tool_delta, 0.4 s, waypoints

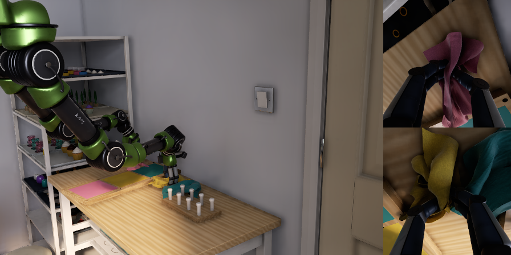R -105 581 1552, 5 100 4, 49 1 -87, 0, tips 0 -6 145, 12 6 146, -12 4 147. L -337 581 1910, -10 99 12, 99 10 3, 0, tips 0 8 144, 12 -5 146, -12 -5 146. Base. Camera 1383, -1 21 98, 100 3 0

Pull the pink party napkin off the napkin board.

R504511501500500500500t500532478i500475485m500476485 L508496502501501499500t500469480i500524486m500525485 B500500500
